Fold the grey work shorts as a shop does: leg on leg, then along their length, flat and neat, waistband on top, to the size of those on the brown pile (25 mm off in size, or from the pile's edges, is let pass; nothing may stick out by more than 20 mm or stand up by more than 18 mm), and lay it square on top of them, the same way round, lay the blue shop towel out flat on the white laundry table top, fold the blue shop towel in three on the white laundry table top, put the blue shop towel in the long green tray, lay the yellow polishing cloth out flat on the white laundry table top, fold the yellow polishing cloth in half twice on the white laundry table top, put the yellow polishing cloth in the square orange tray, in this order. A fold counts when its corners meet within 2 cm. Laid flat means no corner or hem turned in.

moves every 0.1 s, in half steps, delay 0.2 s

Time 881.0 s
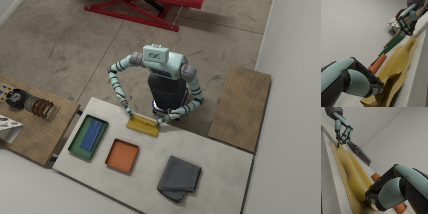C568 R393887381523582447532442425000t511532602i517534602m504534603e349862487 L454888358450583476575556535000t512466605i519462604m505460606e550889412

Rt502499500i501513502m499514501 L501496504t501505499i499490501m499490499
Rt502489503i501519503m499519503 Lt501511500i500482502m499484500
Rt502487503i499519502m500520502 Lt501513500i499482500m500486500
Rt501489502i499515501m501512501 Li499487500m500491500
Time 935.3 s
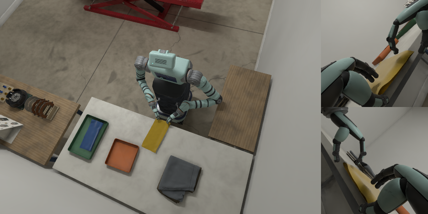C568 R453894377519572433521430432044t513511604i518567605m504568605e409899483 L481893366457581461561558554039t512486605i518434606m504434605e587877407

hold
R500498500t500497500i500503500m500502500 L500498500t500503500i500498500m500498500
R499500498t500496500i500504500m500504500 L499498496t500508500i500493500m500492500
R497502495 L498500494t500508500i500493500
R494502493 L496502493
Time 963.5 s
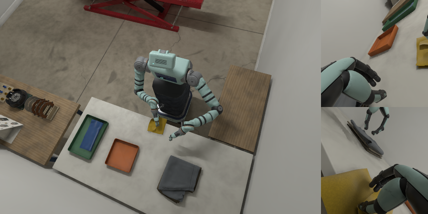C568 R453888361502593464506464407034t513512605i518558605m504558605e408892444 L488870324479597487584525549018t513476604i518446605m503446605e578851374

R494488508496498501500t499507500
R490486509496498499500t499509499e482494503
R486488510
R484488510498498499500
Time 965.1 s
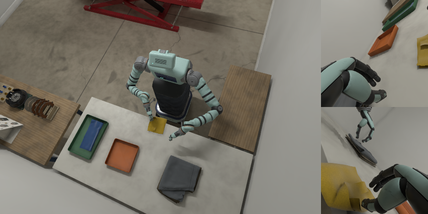C568 R440881371509587452518451415026t513520605i518558605m504558605e388888458 L488869324479597487584525549018t513476604i518446605m503446605e579851374

R492496508
hold
hold
R498496507498498501500t500498500i500503500m500503500 L489500513499496498500t500503500i500497500m500497500
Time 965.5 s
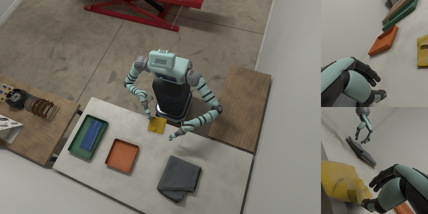C568 R437881374511586451520450416026t513520605i518558605m504558605e382886463 L488869324479597487584525549018t513476604i518446605m503446605e578851374

R495498514496498499500t500493500i500507500m500507500 L475504529501490498500t500508500i500491500m500491500
R491500519496498499500m500507500 L463512541503484495500t500513500i500486500m500486500e475520492
R490498523495498497500 L457518548505482495500t500514500i500486500m500486500
R492500523493498498500 L454518547505480495500
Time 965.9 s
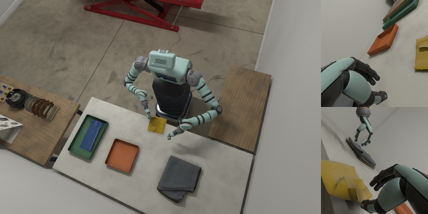C568 R436881375512585449521448417034t513516605i518563605m504563605e382886465 L485871328482597487581523553029t513481604i518440605m503440605e577852374

R493502522494496500500 L458516544505478495500
R495502520493496498500 L461518541505478495500
R494502518493496498500 L463518541505480495500
R496504518494496500500 L466518538505482495500
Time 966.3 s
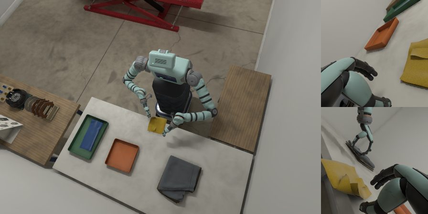C568 R434881380514583446522444420040t512513605i518565605m504566605e379885472 L475876338488598488573517567051t513493604i518429605m503429605e569857371

R498504517494498500500 L471516532505482495500
R500506515495498497500 L475516529505484495500
R502508514495498497500 L477516529505486495500
R503508512493498498500 L477518525507486494500
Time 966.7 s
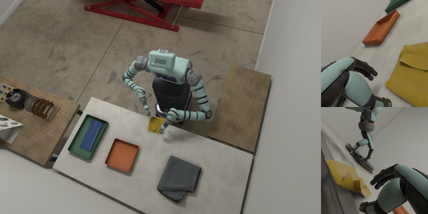C568 R434883383516580442523440423040t512513605i518565605m504566605e378884479 L468880346494599490563512577052t513493604i518428605m503428605e559862369

R503508510493498498500 L481516522507488496500
R503508510493498498500 L484516519507488496500
R502506508493498498500 L486518516507488496500
R502504506495498497500 L488516511505488497500
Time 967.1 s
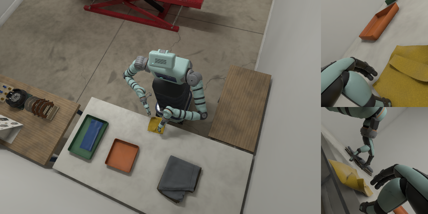C568 R434885385519577439523436427040t512513605i518565605m504566605e379885485 L463884351498600495555506583052t513493604i518428605m503428605e550865369

R501502504496498499500 L495510505503488497500
L499508502503494497500
R501498502 L501508502
L501508502500500500500
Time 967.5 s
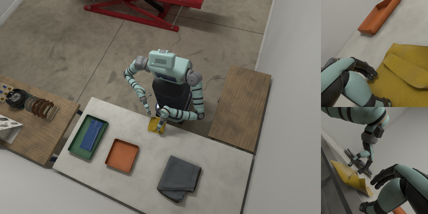C568 R434887386520574436523433430040t512513605i518565605m504566605e380885488 L461888353501600498547501588052t513493604i518428605m503428605e545867369

L501508502
L501506502
L501504502
L502504501
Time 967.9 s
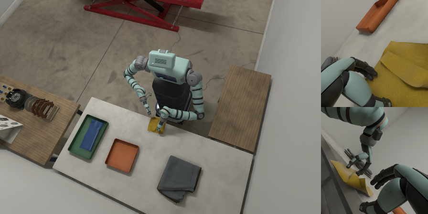C568 R434887386520574436524433430040t512513605i518565605m504566605e380885489 L461891353502600499547500588052t513493604i518428605m503428605e545868370

L502502501
hold
hold
Lt499500500
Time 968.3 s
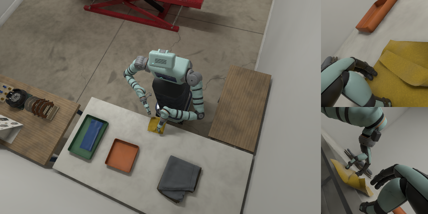C568 R434887386520574436523433430040t512513605i518565605m504566605e380885489 L461891353501600499547500588052t513493604i518428605m503428605e545869370

hold
R502496499
hold
R502498499
Li500501500
Lm501501500
L500500500
L498500494500504500500
L495500487500506500500
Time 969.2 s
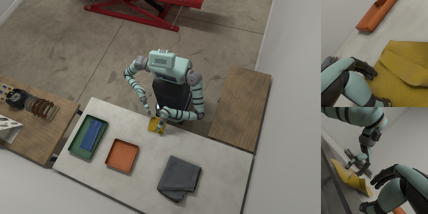C568 R434887386520574436524433430040t512513605i518565605m504566605e380885488 L461891353501600499547500588052t513493604i518428605m503428605e545869370

L491500482500508500500m500499501
L486500479500512500500i500499500
L486500477500514500500
L486502479500514500500
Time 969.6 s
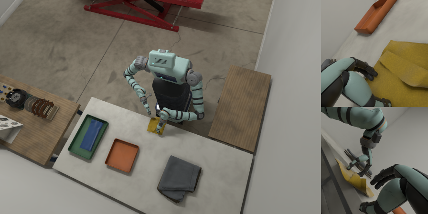C568 R434887386520574436524433430040t512513605i518565605m504566605e380885488 L459891350502600499551500586051t512494604i518430605m504430605e544868369

L490502486501518502500t500498501i500498500m500497501
L491502490501522502500
L491502490500526500500m499497501
L490502492500528500500t500497500m499496501
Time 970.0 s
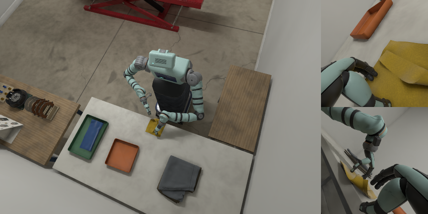C568 R434887386520574436524433430040t512513605i518565605m504566605e380885488 L456891346501600499561500580052t512494605i518429605m504430605e544865368

L489502490500528500500i500503500m500501500
L487502491501528502500t501490499i500508500m501504499
L488502493501528502500t501483498i500513499m501507499
L490500494500530500500t501486498i500510499m500506499
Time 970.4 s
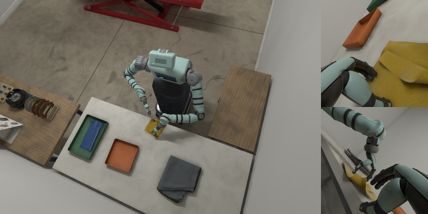C568 R434887386520574436524433430040t512513605i518565605m504566605e380885488 L454891344501600498575500566051t513493605i518428605m503430605e544863366

L491500496500530500500t500491499i500507499m500506500
L491500498501528502500i500504500m500505500
L492500500501528502500t499500500
L492500502498528501500t499501500m500503500
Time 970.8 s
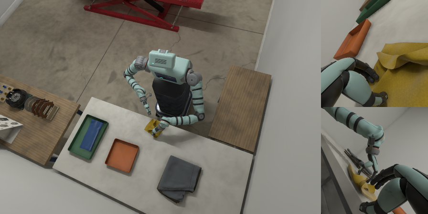C568 R434887386520574436523433430040t512513605i518565605m504566605e380885488 L452892342501600498588500548028t514480603i518440604m504438604e544861365

L492500502498528501500m500502501
L493500504500528500500
L493500504500528500500t499500501
L491500506500530500500
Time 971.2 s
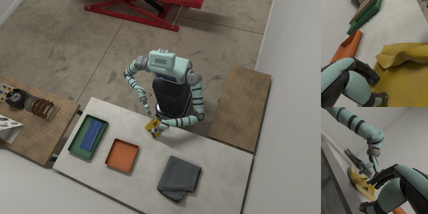C568 R434887386520574436524433430040t512513605i518565605m504566605e380885488 L450892342500600498596501528026t513482604i517443605m504442604e543860364

L491500506500530500500
L493502506500528500500m500500501
L495502503500528500500m500501500
L493502504500528500500
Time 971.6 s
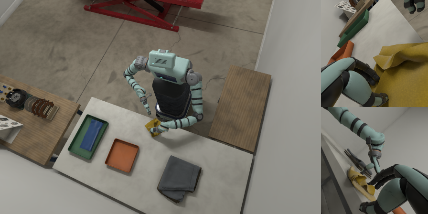C568 R434887386520574436524433430040t512513605i518565605m504566605e380885488 L449891343500600498600500506027t513483605i518443605m504443605e540858363

L493502506500528500500
L493502506501528502500
L493500506501528502500
L494502508500528500500
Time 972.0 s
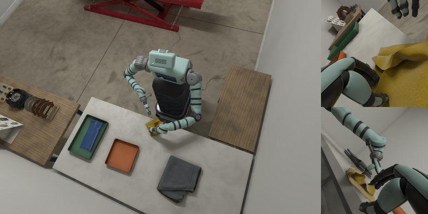C568 R434887386520574436524433430040t512513605i518565605m504566605e380885488 L447891343500600498599500485027t513484605i518443605m504445605e536857363

L496502509500528500500
L497502511500530500500
L497502511500530500500
L497502511501526502500
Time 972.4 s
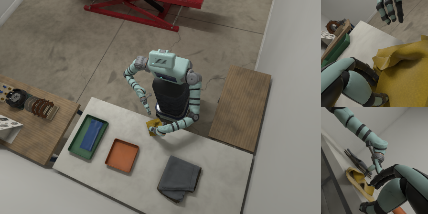C568 R434887386520574436524433430040t512513605i518565605m504566605e380885488 L446891344499600498594500465027t513484605i518443605m504445605e532856362

L499502511502520501500
L500502508502516499500
hold
L501502504
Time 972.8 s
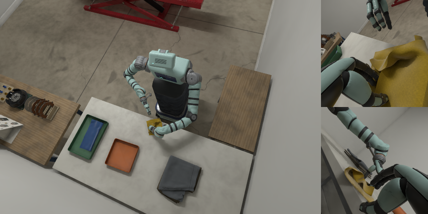C568 R434887386520574436524433430040t512513605i518565605m504566605e380885488 L445891346499600499585500447028t512484605i518443605m504445605e528855362

hold
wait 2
Lt501499500i500499501m500499501
L501502504500496500500t501503500i500494501m500493501
L503502503500492500500t501509500i500487501m500485501
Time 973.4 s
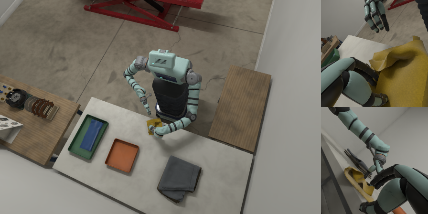C568 R434887386520574436524433430040t512513605i518565605m504566605e380885488 L445891346499600499583500444028t512484605i518443605m504445605e527855362

L502502501501492502500t501511500i500484500m500483500
L502500501501492502500t501512500i500486500m500484500
L504500501500490500500t501510500i500490499m500487500
L504500501500492500500t500508499i500496499m500491499
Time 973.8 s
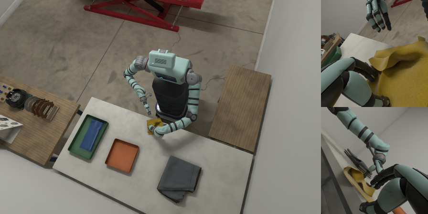C568 R434887386520574436523433430040t512513605i518565605m504566605e380885488 L445891347498600499586501448048t512490605i518429606m503431605e528855362

L502498501500496500500t500506499i500501500
Lt500502499i500501500m500498500
Lt500494500i500504500m500504500
Lt500487500i500507500m500507500
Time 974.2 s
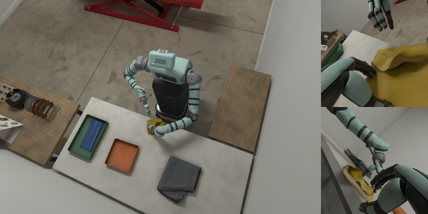C568 R434887386520574436523433430040t512513605i518565605m504566605e380885488 L446891347499600499588500453063t513498604i518424605m503421604e530856362

Lt500483499i500510500m500508500
Lt500489499i500507500m500507500
Lt500494500m500506500
Li500503500m500506500
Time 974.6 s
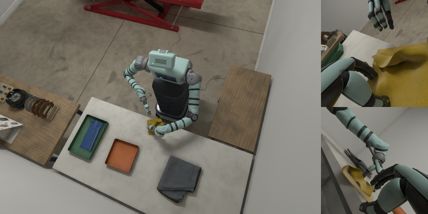C568 R434887386520574436524433430040t512513605i518565605m504566605e380885488 L446891347499600499588501453042t513485604i518432605m503428605e530856362

Lt500500501i500502500
Lm500503500
Li500501500m500502500
L502500501m500502501
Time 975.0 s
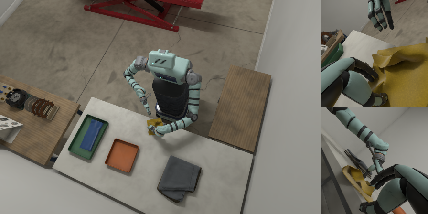C568 R434887386520574436523433430040t512513605i518565605m504566605e380885488 L446891347499600499588501453035t513482604i518435605m504435605e530856362

Li500501500
hold
Li500501500m500502500
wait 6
L502498501
L502496501
L502496501
L502494501500498500500
L502488501501494502500i500501500
L502482501501492504500
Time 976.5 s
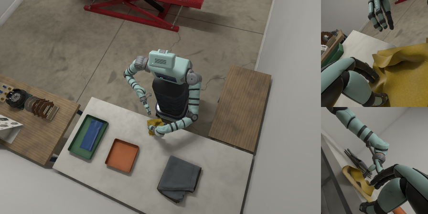C568 R434887386520574436523433430040t512513605i518565605m504566605e380885488 L446891347499600499588501453033t513482605i518436605m504437605e530856362

L502474501503490505500t500503500i500499500m500498500
L502468501503488505500t500509500i500493500m500492500
L506468498502484508500t500513500i500489500m500488500
L512470497503480510500
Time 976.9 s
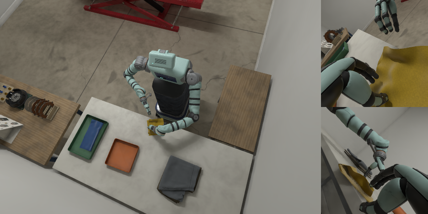C568 R434887386520574436524433430040t512513605i518565605m504566605e380885488 L446887347496600500591504459035t513484605i518436605m504436605e532855362

L523472492503476512500
L536472487501474512500
L549474483501474512500
L560476478504474514500
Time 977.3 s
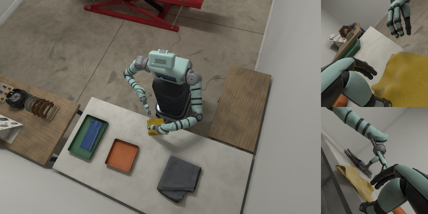C568 R434887386520574436523433430040t512513605i518565605m504566605e380885488 L449881345488599501596511475057t513495605i518426605m503425605e539855362

L567478470504472514500
L567480470503474512500
L541488481502486506500
L513496495
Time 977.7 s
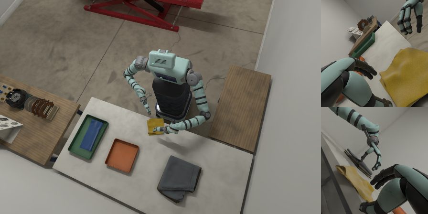C568 R434887386520574436524433430040t512513605i518565605m504566605e380885488 L462876339479598499598521496057t513496605i518426605m503425605e555856365

hold
L499496502
hold
R503504497
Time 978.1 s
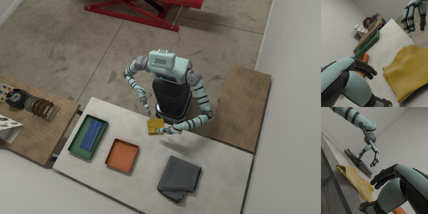C568 R434887386520574436524433430040t512513605i518565605m504566605e380885488 L465876337477597499597523500057t513496605i518426605m503425605e560856366

R506514490500502500500
R507518488499504498500
R506516490500506500500
R503508497
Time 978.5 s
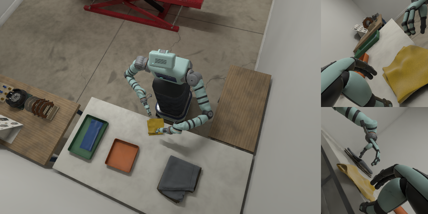C568 R435889384520574436523433429040t512513605i518565605m504566605e382886488 L465875338477597499597523500057t513496605i518426605m503425605e560856366

R502500501
hold
hold
hold
hold
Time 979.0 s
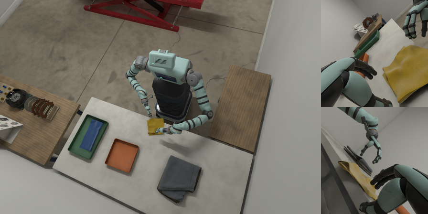C568 R436891383518574436521433429040t512513605i518565605m504566605e385888488 L465875338477597499597523500057t513496605i518426605m503425605e560856366

hold
R498496501
hold
R499498502
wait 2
R513496501 L491502506501500502500t500495500i500506500m500506500
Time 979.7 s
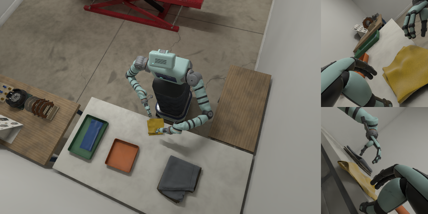C568 R435891383518574436521433429040t512513605i518565605m504566605e385888488 L465875338477597499597523500057t513496605i518426605m503425605e560856366

R525494500 L481508513501500504500t500489500i500511500m500511500
R535492499502502501500 L474512517500500506500t500488500i500512500m500512500
R541492498504504501500 L468514519500500508500t500489500i500512500m500512500
R540490496504504501500 L470516520500498508500t500491500i500505500m500505500e478532512
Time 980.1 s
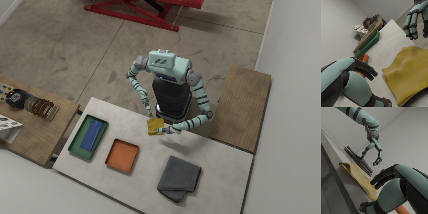C568 R438891383518574436521433429040t512513605i518565605m504566605e387890487 L463877339476597499597524500048t513491605i518431605m504431605e558857367

R538490494504502501500 L474518519500500506500t500497500i500504500m500505500
R535492491504504501500 L477516516500502506500t500496500i500502500
R532494488 L481516513t500494498i500506499m500503499
R534494487502504501500 L484516510499502502500t500498500i500501500m500501500
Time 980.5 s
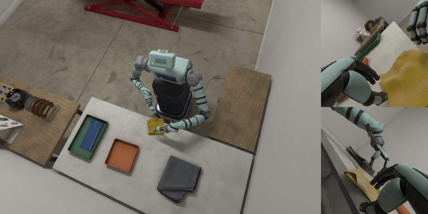C568 R447889382516577438520436426040t512513605i518565605m504566605e396895482 L456881343471596499596529500026t513480605i517441605m504441605e554863369

R534494487504506501500 L486514510
R530494488502506501500 L490514509500502500500
R524494490502506499500e531508477 L493512506500502500500
R516496490502504499500 L495510505500502500500
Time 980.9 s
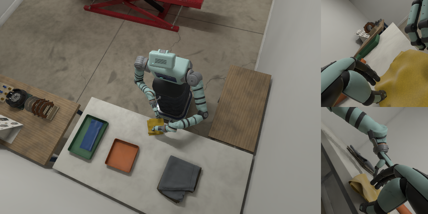C568 R454889378513579440517438423040t512513605i518565605m504566605e407899476 L452885345468595499595531498021t513477604i517444605m504443605e552867370

R510496489502502501500 L497508503
R505496488 L499506502
R506498490 L499506502
R504498491 L501506502
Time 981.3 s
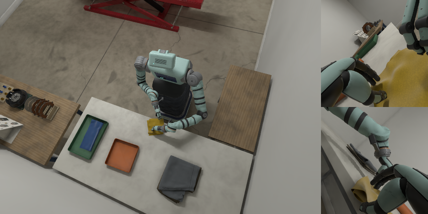C568 R458888375511580441515440422040t512513605i518565605m504566605e412900472 L451888346469595500595531497022t513478605i517444605m504443605e551868371

R501496489 L501506502
R501496487502500499500 L501504502
R501496487e490494476 L501502502
R499496490e481492476
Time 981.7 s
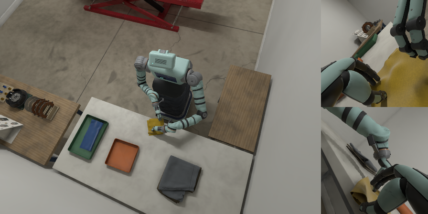C568 R458888372510580441515440422040t512513605i518565605m504566605e413900469 L451890346469595500595531497022t513478605i517444605m504443605e550869372

R499498490e484494477 L499502502
R500498492
R500494492
R499494490 Lt500502500
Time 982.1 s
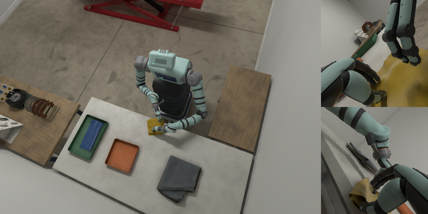C568 R459888370510580442515441421040t512513605i518565605m504566605e410899465 L451891346469595500595531497021t513477604i517444605m504443605e551869372

R499498490
R500498492 L498500501t500503500
R500494492
R498494494
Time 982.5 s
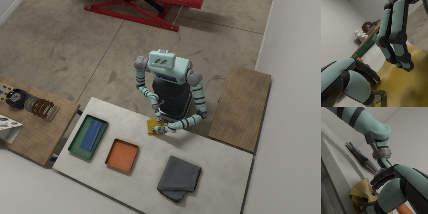C568 R459888367510580442515441421040t512513605i518565605m504566605e410898462 L451891346469595500595531497021t513477604i517444605m504443605e551869372

R499496496
Lt499503501
hold
hold
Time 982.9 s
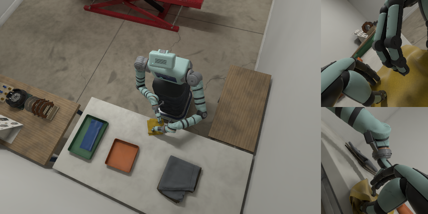C568 R459888365511580442515441421040t512513605i518565605m504566605e411898461 L451891345469595500595531497021t513477604i517444605m504443605e550869372

R499496502
hold
R497494503498500501500
R496492501496502499500
R497494497
R500496494 Lt499503501
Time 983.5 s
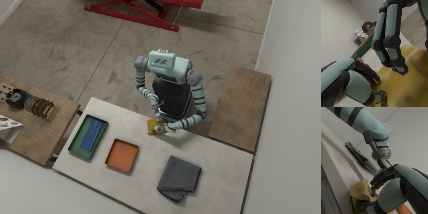C568 R458887365510580441515440421040t512513605i518565605m504566605e410898461 L451890345469595500595531497021t513478604i517444605m504443605e550869372

R500496492498502501500
R498498492498504501500
R498498492e495496489
R497498490499502498500e486492485 Lt498504500
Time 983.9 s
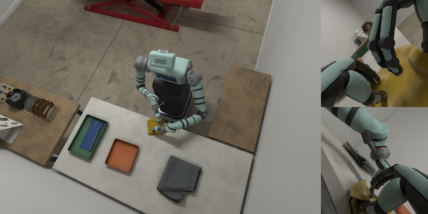C568 R458887364510579439514439422040t512513605i518565605m504566605e411898460 L451890345469595500595531497021t513478605i517444605m504443605e550869372

R494496493
R492496500498502501500
R490496503
R488496503500500500500
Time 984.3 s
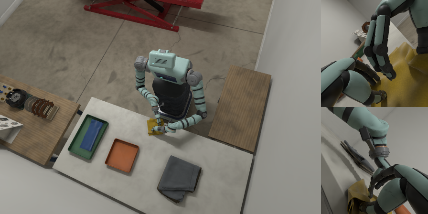C568 R457887362509579439512438422040t512513605i518565605m504566605e410897458 L451890345469595500595531497022t513478604i517444605m504443605e550869372

R488498503
R488498503
R488498503
R486498504 Lt499504501
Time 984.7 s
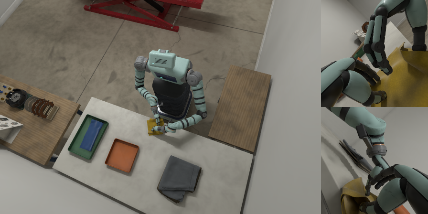C568 R455886362509578439512438422040t512513605i518565605m504566605e408897459 L451890345469595500595531497022t513478604i517444605m504443605e550869372

R486498504
R489498505
R487498505500498500500
R485498504
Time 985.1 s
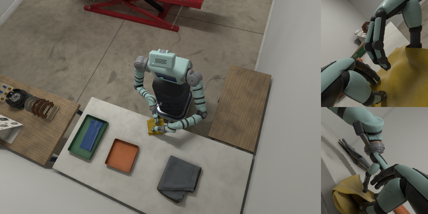C568 R452886363509578439512438422040t512513605i518565605m504566605e406897460 L451890345469595500595531497022t513478604i517444605m504443605e550869372

R485498504500498500500
R486496504500498500500
R486496504500498500500
R487498505500498500500
